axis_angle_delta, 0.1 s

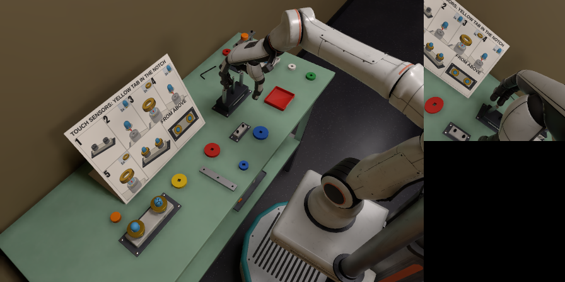R 477 -82 1056, -1 -1 -100, 100 0 -1, 82, tips 22 15 177, 34 118 178, 9 118 178, -15 57 94, -30 55 85. Camera 134 556 1749, 35 -47 -81, -82 -57 -2

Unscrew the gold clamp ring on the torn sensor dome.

position: 0.6 4.0 -0.3; rotation: 0.55 -0.80 0.23 0.6; thumb: 0.0 0.0 0.0; index: 0.0 0.0 0.0; middle: 0.0 0.0 0.0; ring: 0.0 0.0 0.0; little: 0.1 0.0 0.0
